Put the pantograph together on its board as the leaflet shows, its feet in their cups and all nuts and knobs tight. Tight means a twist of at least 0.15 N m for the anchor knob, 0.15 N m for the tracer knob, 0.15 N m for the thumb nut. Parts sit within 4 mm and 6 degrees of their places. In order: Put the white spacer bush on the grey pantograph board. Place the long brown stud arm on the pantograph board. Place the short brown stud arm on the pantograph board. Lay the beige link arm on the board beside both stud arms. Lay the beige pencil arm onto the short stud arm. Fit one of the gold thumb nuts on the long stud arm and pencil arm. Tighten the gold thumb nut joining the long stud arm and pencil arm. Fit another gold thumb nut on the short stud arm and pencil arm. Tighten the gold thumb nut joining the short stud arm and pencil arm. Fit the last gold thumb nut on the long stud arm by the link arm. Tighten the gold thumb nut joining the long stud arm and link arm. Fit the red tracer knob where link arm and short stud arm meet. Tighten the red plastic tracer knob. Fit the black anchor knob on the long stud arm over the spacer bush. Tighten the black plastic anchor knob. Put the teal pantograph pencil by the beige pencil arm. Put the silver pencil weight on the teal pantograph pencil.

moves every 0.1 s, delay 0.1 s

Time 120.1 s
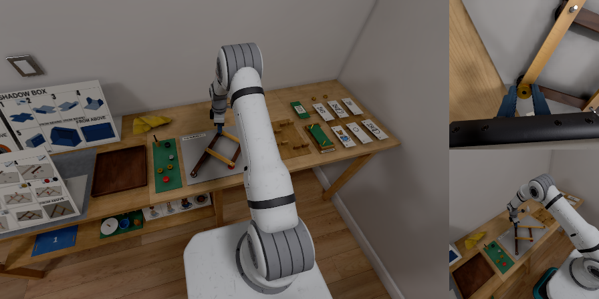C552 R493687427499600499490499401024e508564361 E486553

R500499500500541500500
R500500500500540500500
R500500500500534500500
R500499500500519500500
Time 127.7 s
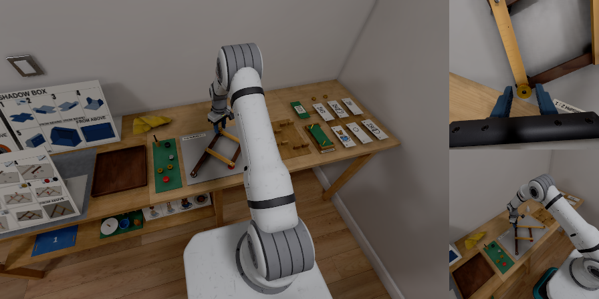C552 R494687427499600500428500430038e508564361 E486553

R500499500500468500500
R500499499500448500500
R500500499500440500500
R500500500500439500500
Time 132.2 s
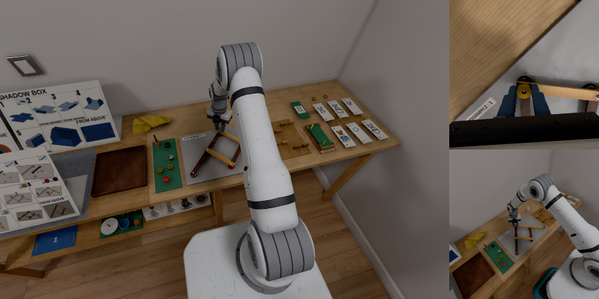C552 R492687426501600500588499453024e508564361 E486553

R500500500500540501500
R501500500500540500500
R500500500500540500500
R500500500500541500500
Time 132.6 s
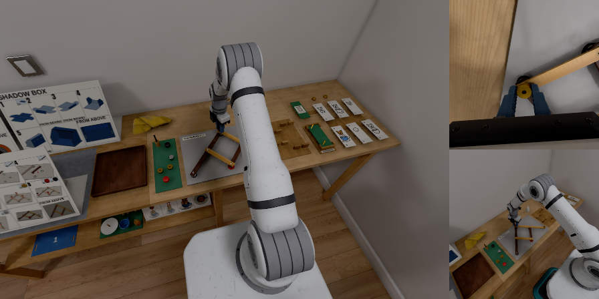C552 R493687426500600500548500412024e508564361 E486553

R500500500500541500500
R500500499500540500500
R500500499500540500500
R500500499500540500500
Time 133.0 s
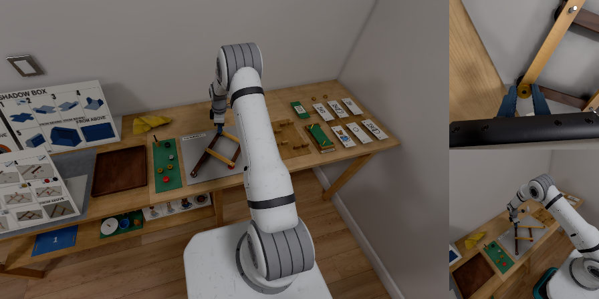C552 R493687427500600500490500401024e508564361 E486553

R500500500500540500500
R500500500500541501500
R500500500500535501500
R500500500500519500500
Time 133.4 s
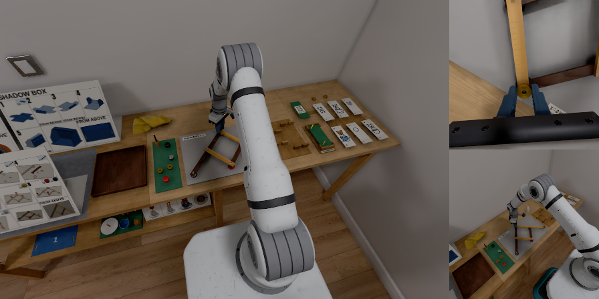C552 R494687427499600500436499423024e508564361 E486553

hold
hold
R500500500500500500514
hold
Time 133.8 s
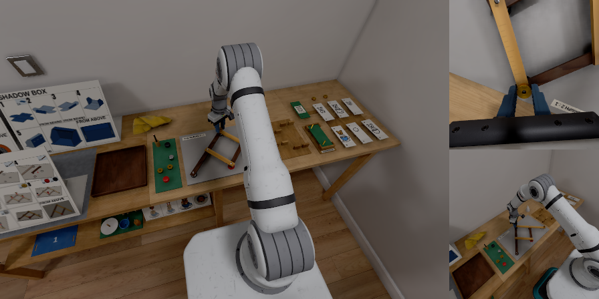C552 R494687427500600500428500430024e508564361 E486553

hold
hold
hold
hold
R500499500500491500500
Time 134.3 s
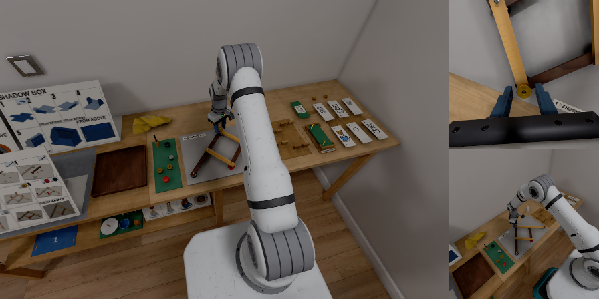C552 R494687427500600500428500430038e508564361 E486553

R500499500500468500500
R500500500500448500500
R500500500500440500500
R500500499500439500500
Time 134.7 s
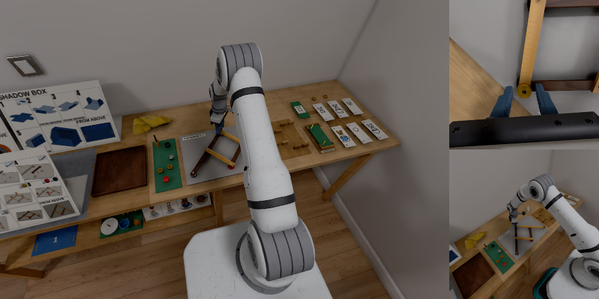C552 R493687427500600500474500404038e508564361 E486553

R500499499500439500500
R500499500500439500500
R500500500500439500500
R500500500500440500500
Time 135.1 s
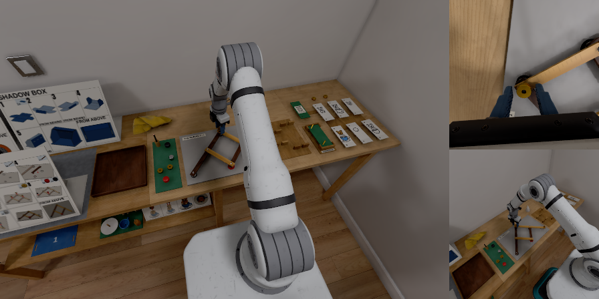C552 R492687426500600500559500419038e508564361 E486553

R500500500500440500500
R500499501500439500500
R500500500500439500500
R500500500500439500500
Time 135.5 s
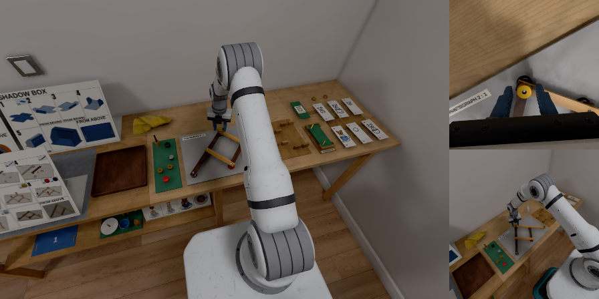C552 R492687425500600500600500496038e508564361 E486553

R500500499500439500500
R500500500500449500500
R500500500500472500500
R500499500500491500500
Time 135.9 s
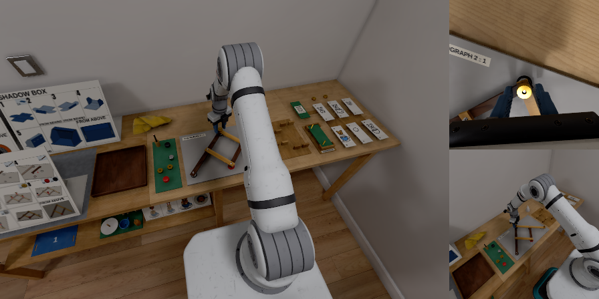C552 R493687425500600500574500568038e508564361 E486553

hold
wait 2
R500500500500500500494
hold
hold
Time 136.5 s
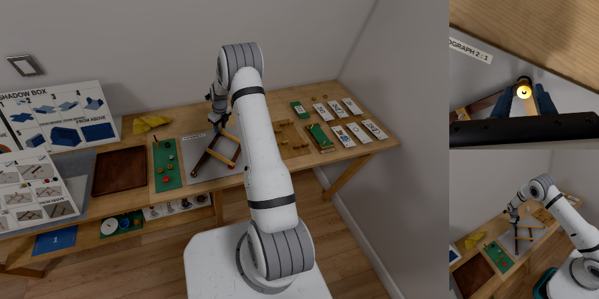C552 R493687425500600500571500570038e508564361 E486553

hold
R500500499501500500494
hold
R500499500500500500494
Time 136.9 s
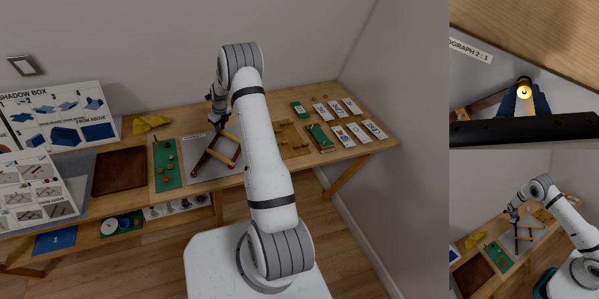C552 R493687424500600501571500570026e508564361 E486553

hold
R500500500
hold
R500499500500500500494
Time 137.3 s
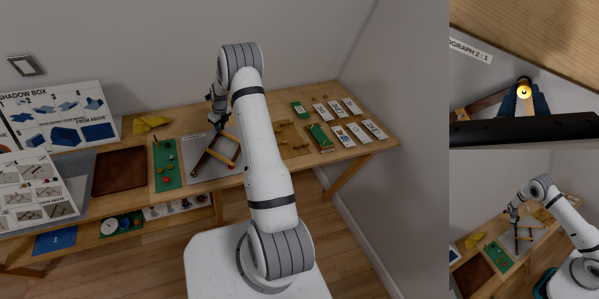C552 R493687425500600500572500570024e508564361 E486553

hold
hold
hold
R500500499500506500500
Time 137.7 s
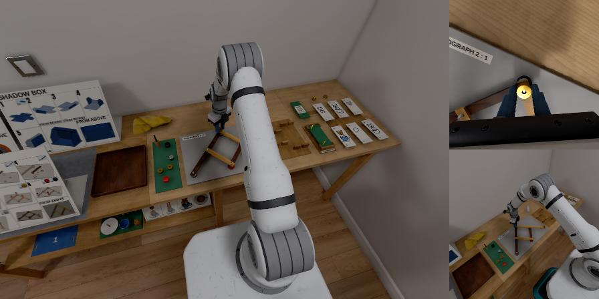C552 R493687425500600500571500570024e508564361 E486553

R500500499500521500500
R500500500500533500500
R500500500500537500500
R500500500500538500500
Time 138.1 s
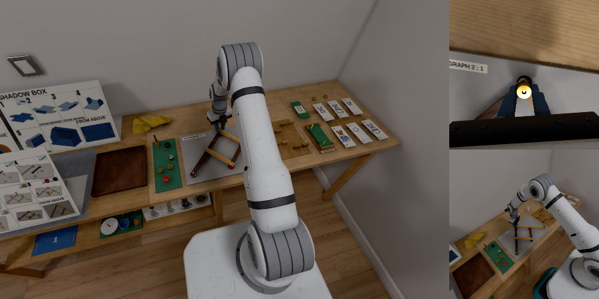C552 R493687425500600500591500542024e508564361 E486553

R500500500500538500500
R500500500500538500500
R500500500500538501500
R500500500500538501500
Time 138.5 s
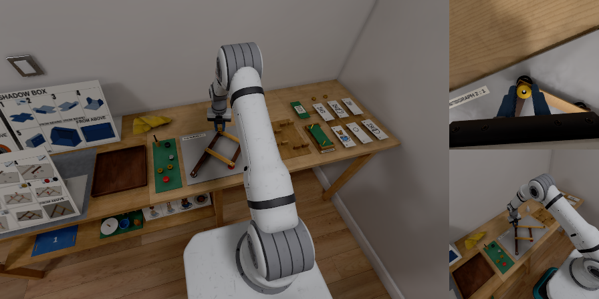C552 R492687425501600500599499487024e508564361 E486553

R500499500500538500500
R500500500500538500500
R500500500500538500500
R500500500500538500500
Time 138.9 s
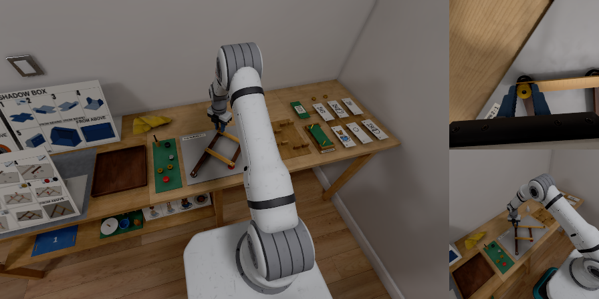C552 R492687426500600500577500436024e508564361 E486553

R500500500500538500500
R500499500500538500500
R500500500500538501500
R499500500500538501500
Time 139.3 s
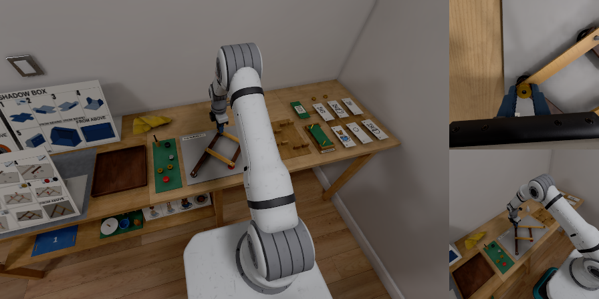C552 R493687426500600500531500405024e508564361 E486553

R500499500500539500500
R500499500500539500500
R500500500500538500500
R500500500500538500500
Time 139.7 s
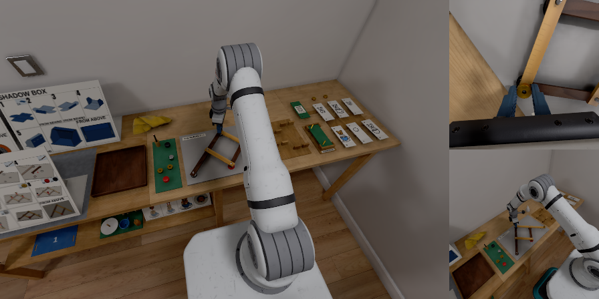C552 R493687427500600500475500403024e508564361 E486553

R500499500500532500500
R500499500500518500500
hold
hold
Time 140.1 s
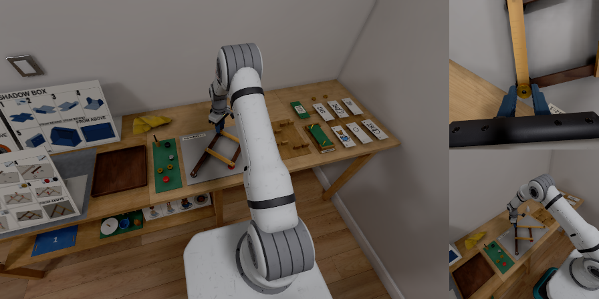C552 R494687427500600500441500419024e508564361 E486553

R500500500500500500515
R500500500500500500514
hold
hold
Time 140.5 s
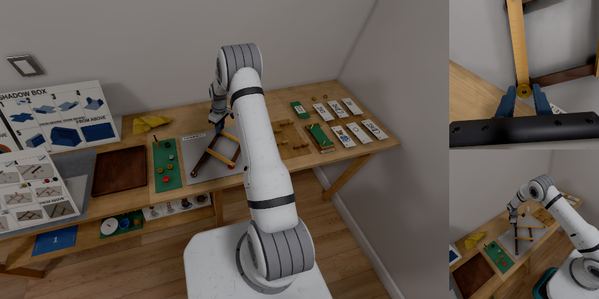C552 R494687427500600500441500419033e508564361 E486553

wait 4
R500499499500500500494
hold
hold
R500500500
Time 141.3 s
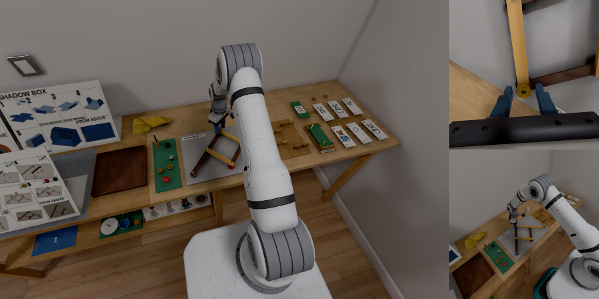C552 R494687427500600500441500419037e508564361 E486553

R500500500500500500494
hold
R500500500500500500494
hold
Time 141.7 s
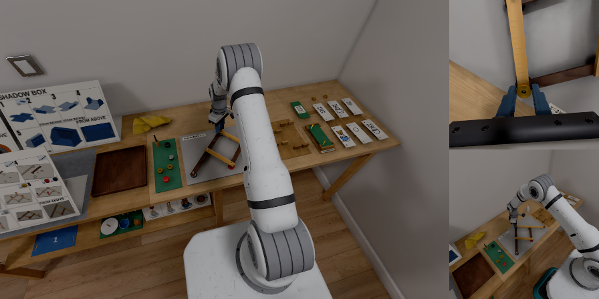C552 R494687427500600500441500419026e508564361 E486553

hold
hold
R500500500500500500494
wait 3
R500500500500500500515
R500500500500500500514
hold
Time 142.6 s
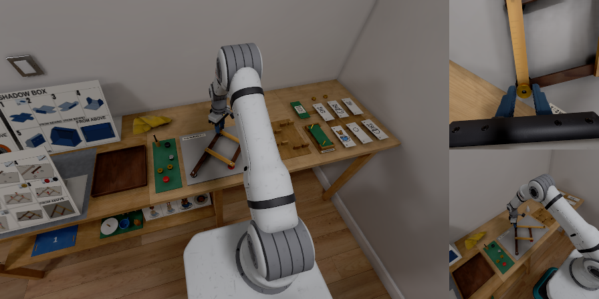C552 R493687427500600500441500419032e508564361 E486553

hold
hold
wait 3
R500499500500491500500
R500499500500468500500
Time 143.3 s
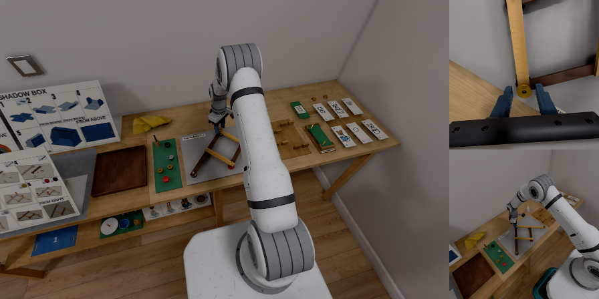C552 R493687427500600500441500419038e508564361 E486553

R500500500500448500500
R500500499500440500500
R500500499499439500500
R501499500499439500500
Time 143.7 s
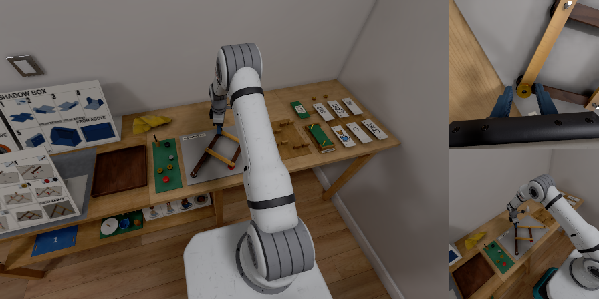C552 R493687427500600500502500400038e508564361 E486553

R501500500500439500500
R500500500500440500500
R500500500499440500500
R500500500499439500500
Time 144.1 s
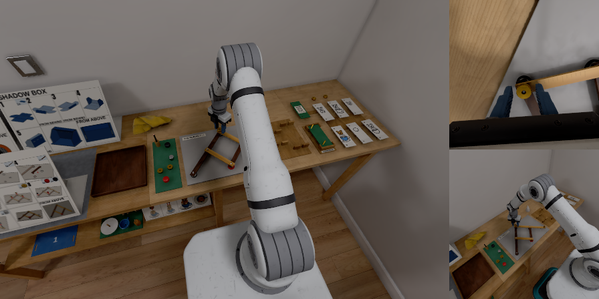C552 R492687426501600499579499439038e508564361 E486553

R500500500500439500500
R500499499500439500500
R500499499499439500500
R500500500499439500500
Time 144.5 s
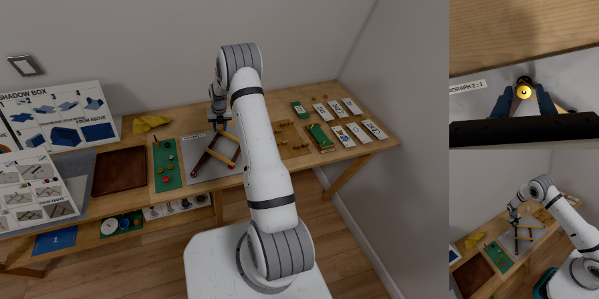C552 R492687425501600500597499524038e508564361 E486553

R500500500500449500500
R500500500500472500500
R500499500500491500500
hold
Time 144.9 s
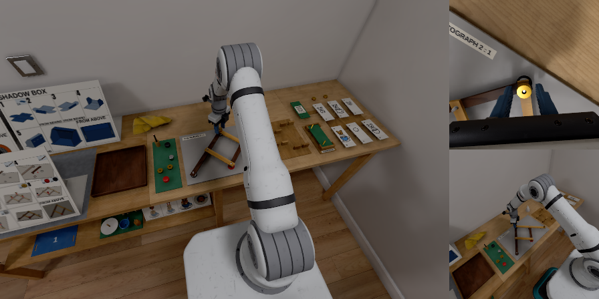C552 R493687425502600500559499580038e508564361 E486553

hold
hold
R500500499500500500494
hold
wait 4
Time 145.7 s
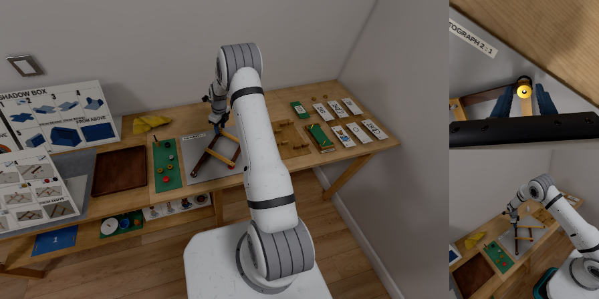C552 R493687424501600500558499581038e508564361 E486553

hold
R500500500500500500494
hold
R500500500500500500494
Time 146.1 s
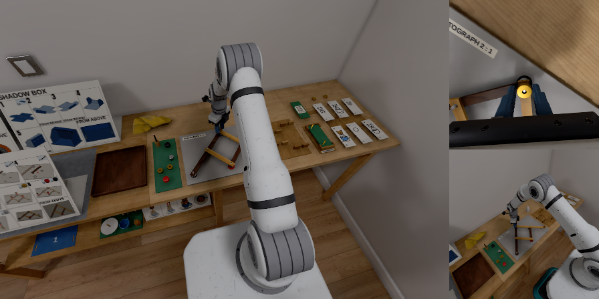C552 R493687424501600500558499581026e508564361 E486553

hold
hold
hold
R500499500500500500494
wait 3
R500500500500503500500
R500500500500509500500
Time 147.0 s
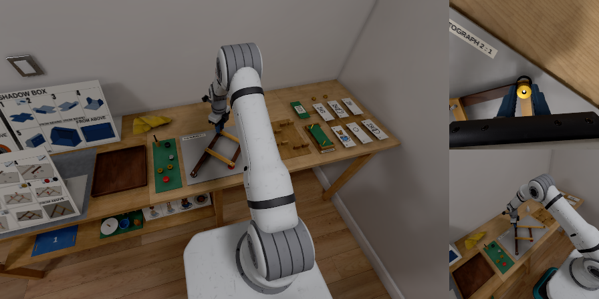C552 R493687424502600500558499581024e508564361 E486553

R500499500500514500500
R500499500500515500500
R500500500500516500500
R500500500500516500500
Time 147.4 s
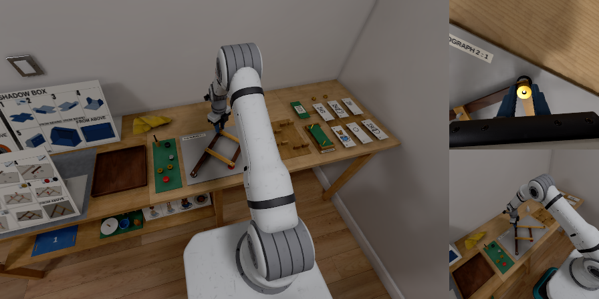C552 R493687425502600499571499570024e508564361 E486553

R500500500500516500500
R500499499500516500500
R500499499500516500500
R500500499500516500500
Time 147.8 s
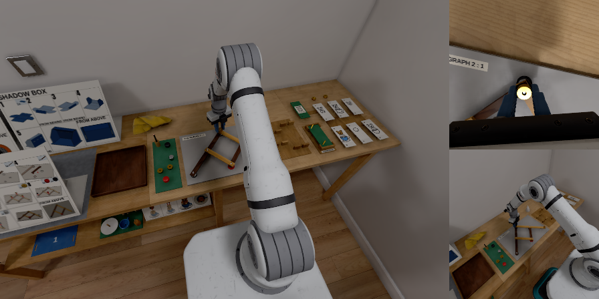C552 R493687425501600499586499552024e508564361 E486553

R500500499500515500500
R500500500500512500500
R500500500500509500500
R500499500500506500500
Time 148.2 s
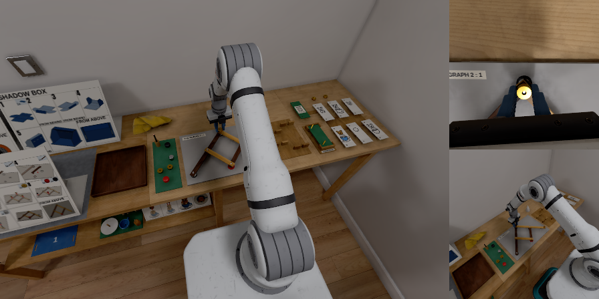C552 R492687425501600499594499533024e508564361 E486553

R500499500500505500500
R500500500500506500500
R500500500500506500500
R500500500500505500500
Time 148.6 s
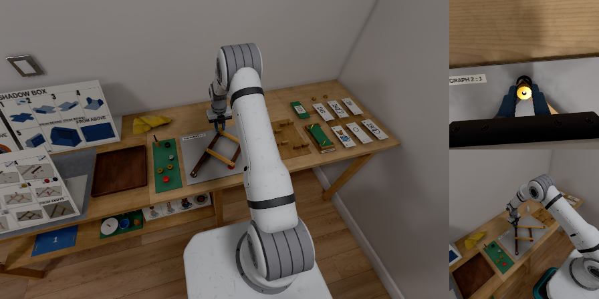C552 R492687425501600499597499525024e508564361 E486553

R500500500501505500500
R500500500501506500500
R500500500500509500500
R500500500500513500500
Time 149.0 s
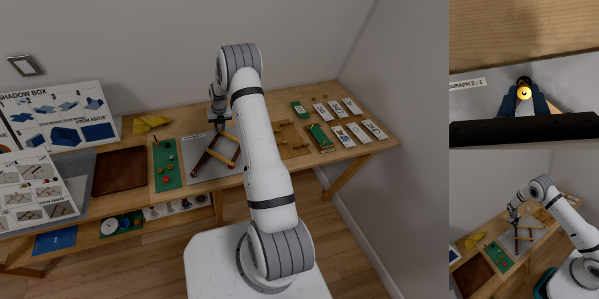C552 R492687425501600500598499517024e508564361 E486553

R500499500500516500500
R500499499500516500500
R500500500500513500500
R500500500500507500500
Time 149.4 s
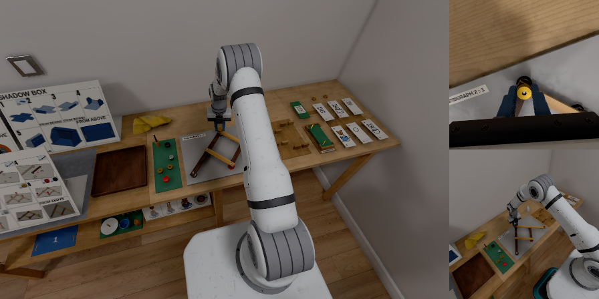C552 R492687425501600499600499496024e508564361 E486553

hold
hold
R501500500500507500500
R501500500500522500500
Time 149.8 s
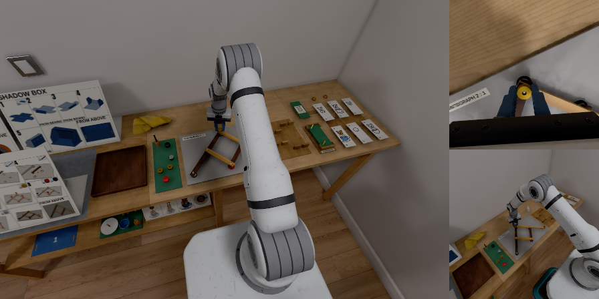C552 R492687426501600499600499490024e508564361 E486553

R500500500500535500500
R500500499500541500500
R500500500501541500500
R501499500501541500500
